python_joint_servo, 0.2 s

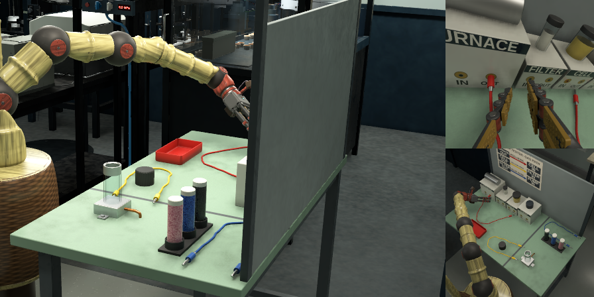R joints -38 50 35 28 -60 71 -98, 823 332 92, 59 -59 -56, -48 -81 34, 28. Torso joints 128. Camera 682 -1843 720, 0 95 -30, 100 1 4
arm.servo_j([-0.664, 0.875, 0.613, 0.490, -1.048, 1.247, -1.710])
arm.gripper.move(0.028)
torso.move(0.128)

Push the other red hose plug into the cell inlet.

arm.servo_j([-0.641, 0.777, 0.692, 0.574, -1.031, 1.302, -1.605])
